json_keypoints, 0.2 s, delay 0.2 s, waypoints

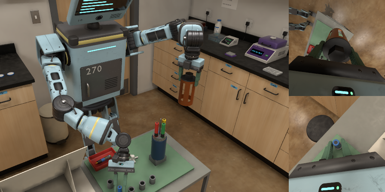R 647 -225 90, 52 -42 -74, -61 -79 1, 26. L 542 229 445, 0 1 -100, 96 29 0, 75. Base. Camera 1243 -558 978, -68 51 -52, 58 81 3
{"right": {"points": [584.0, -174.6, 179.4, 660.9, -206.5, 90.0, 632.6, -243.1, 90.6]}, "left": {"points": [542.2, 227.7, 564.9, 588.0, 242.7, 445.1, 496.8, 214.8, 444.7]}, "base": [0.0, 0.0, 0.000]}

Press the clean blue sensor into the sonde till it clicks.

{"right": {"points": [583.7, -174.8, 183.2, 654.6, -214.6, 93.9, 638.4, -235.6, 94.4]}, "left": {"points": [542.0, 227.4, 565.7, 581.3, 240.3, 445.9, 503.1, 216.5, 445.6]}, "base": [0.3, 0.4, 0.000]}
